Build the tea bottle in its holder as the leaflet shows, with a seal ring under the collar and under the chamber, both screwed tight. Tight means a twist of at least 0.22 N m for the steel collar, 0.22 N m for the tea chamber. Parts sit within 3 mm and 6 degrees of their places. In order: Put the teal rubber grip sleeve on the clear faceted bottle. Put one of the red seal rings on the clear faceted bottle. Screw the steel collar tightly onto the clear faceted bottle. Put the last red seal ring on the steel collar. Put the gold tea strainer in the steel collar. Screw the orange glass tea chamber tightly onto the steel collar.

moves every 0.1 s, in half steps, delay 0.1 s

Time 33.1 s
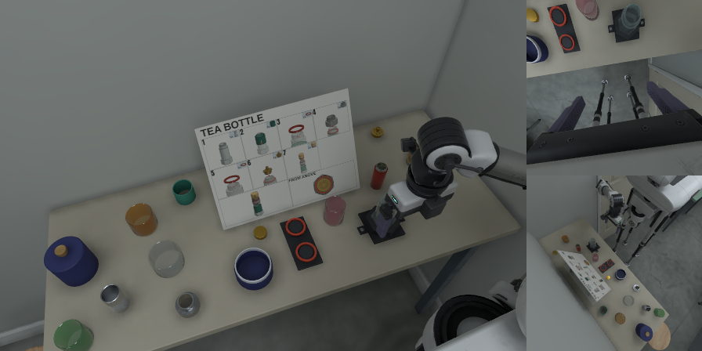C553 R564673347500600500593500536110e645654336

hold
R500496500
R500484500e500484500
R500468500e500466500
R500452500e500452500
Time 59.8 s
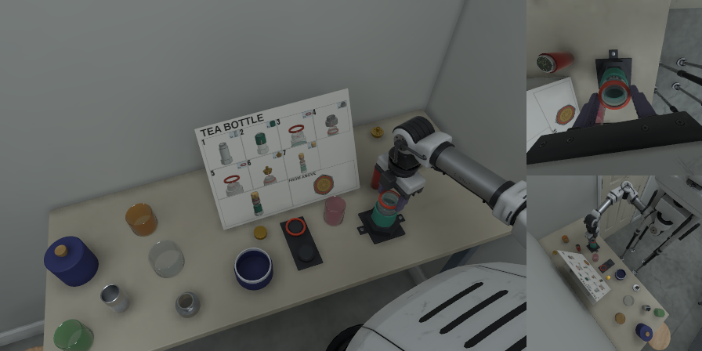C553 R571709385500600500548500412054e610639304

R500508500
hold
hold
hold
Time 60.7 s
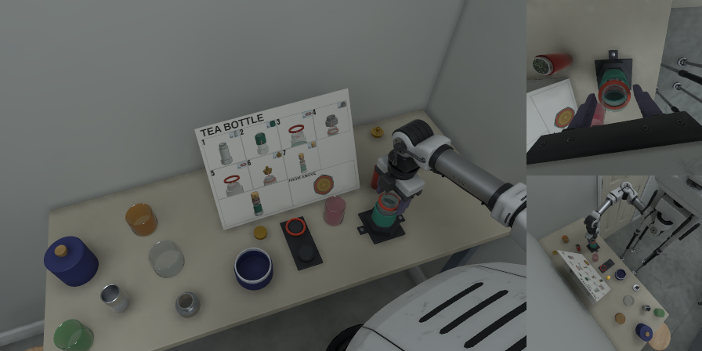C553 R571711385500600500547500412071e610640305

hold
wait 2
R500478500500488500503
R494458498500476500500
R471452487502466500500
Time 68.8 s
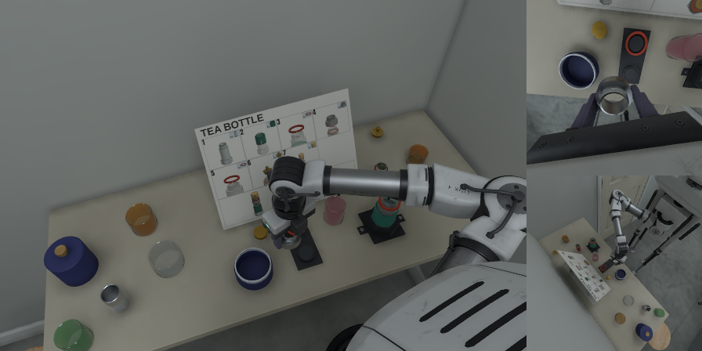C553 R508704359500600500582500557057e592638331

R596482539500516500500
R596482539500516498500
R598482539500514498500
R598484539500514500500
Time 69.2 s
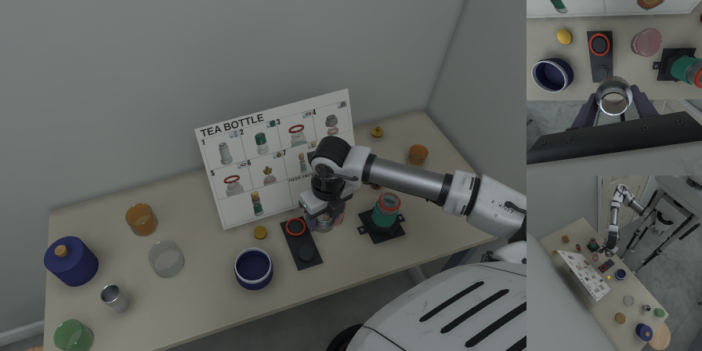C553 R526701366500600500587500549057e602637318

R600484539500516500500
R600486539500516498500
R600488539500516498500
R600492539500514500500
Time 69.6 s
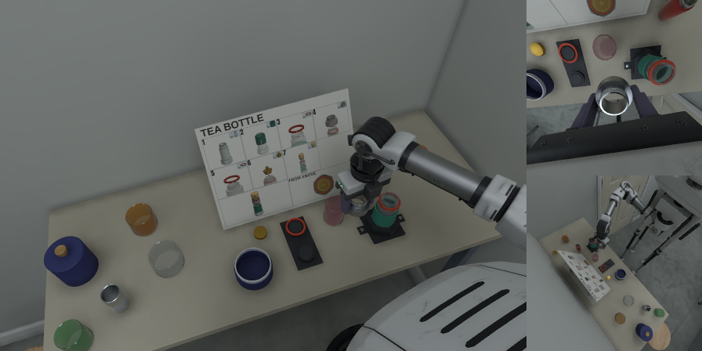C553 R549698375500600500592500538057e608638308

R596496539500514500500
R583504532500516498500
R563512523502516498500
R539520514502514500500
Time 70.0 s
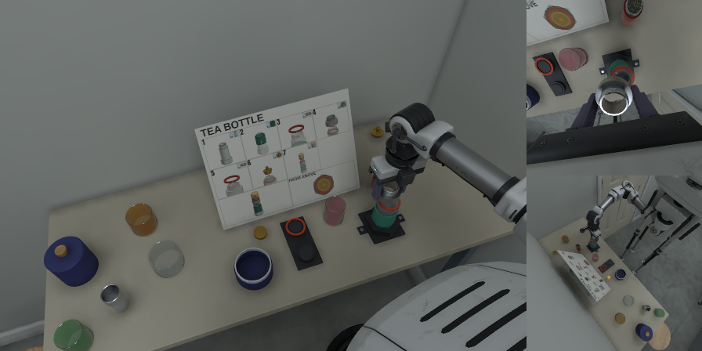C553 R567697382500600499596501529057e610639303

R520524509500510500500
R506520506
R498514502
R496508500
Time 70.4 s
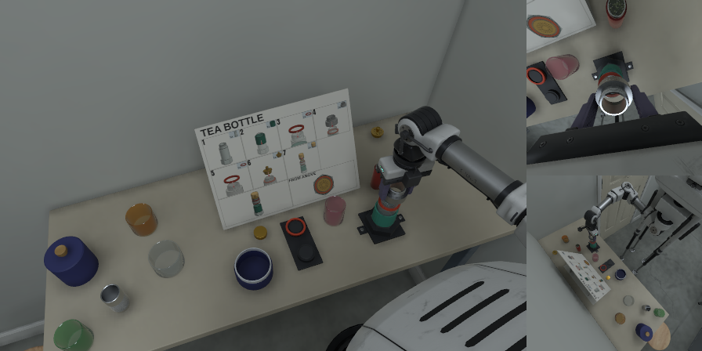C553 R572702385500600500597500522057e611641303

hold
R498502502
hold
hold
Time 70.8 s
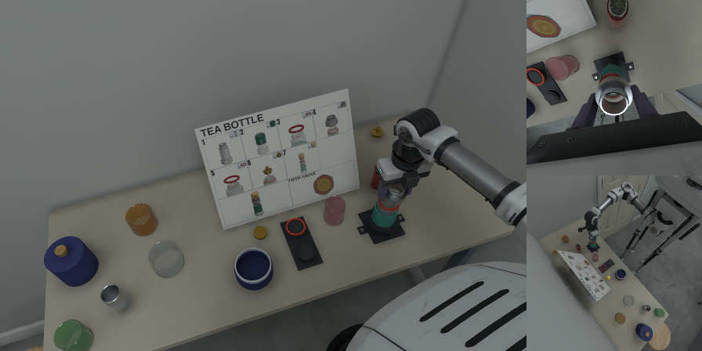C553 R572703385500600500597500522057e611642303

hold
R496500500
R494502500
R494504500
R496506500
R498508502
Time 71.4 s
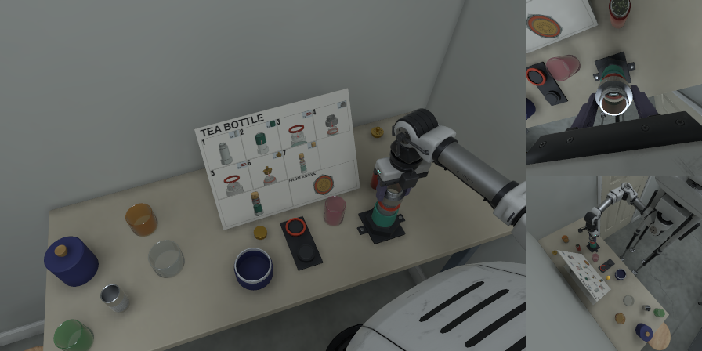C553 R571703385500600500597500522057e610642304

R500512502
R502514500
R500512500
R500506500
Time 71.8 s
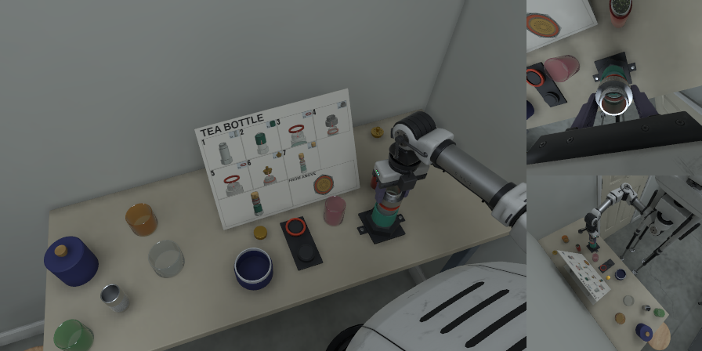C553 R570706385500600500597500522057e611643304

hold
hold
R500506502500546500500
R498506500500592500500
